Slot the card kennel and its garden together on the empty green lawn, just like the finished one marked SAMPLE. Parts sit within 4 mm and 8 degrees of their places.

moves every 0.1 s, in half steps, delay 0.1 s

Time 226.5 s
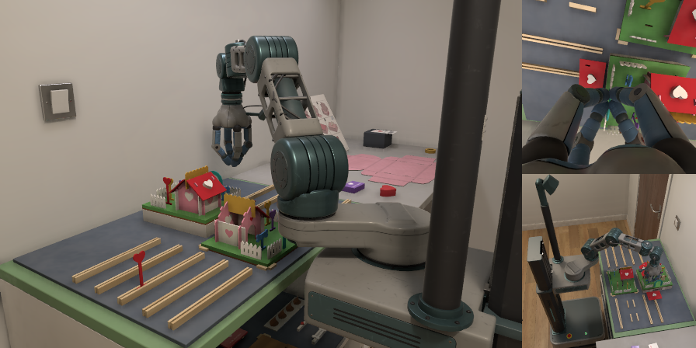C516 R479575551499600501407500464004t500490658i513500659m500512658r488500659e505505483

R501504510t500492499i506500498m500506500r494500498
R506508523t500485499i514500498m500515500r486500498
R506508530500502500500t500485499m500514499
R508528546500508500500
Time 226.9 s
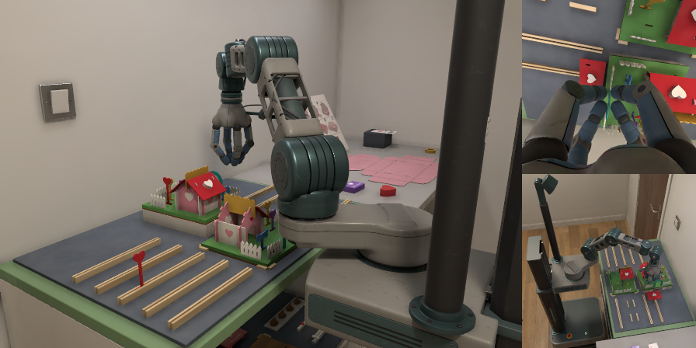C516 R479576554499600501406500465027t500477658i522500658m500523658r478500658e505506486

R511550559496512501500
R510570562493516504500
R508578554491516506500
R505572534491512506500
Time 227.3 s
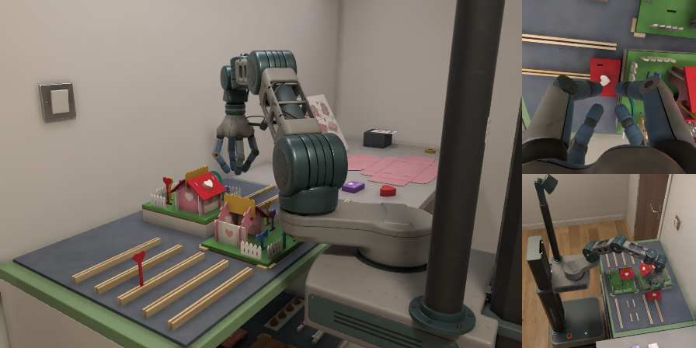C516 R481587565498600497404498474033t500474657i526500658m500526657r474500658e506513497

R499556513493508506500
R496540499e502522514
R497528497
R500514498
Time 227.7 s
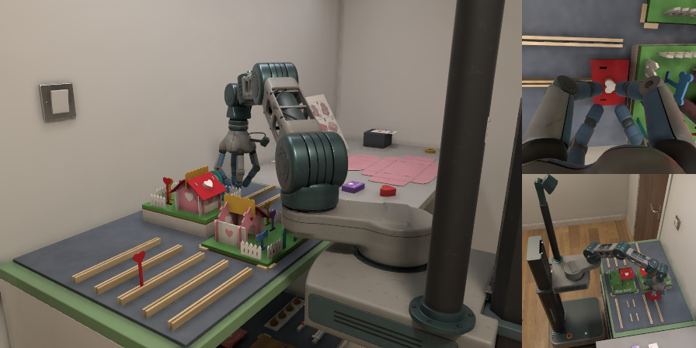C516 R481598568495600493403494479034t500474657i526500658m500526657r474500658e508519506

hold
hold
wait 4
R498498500
hold
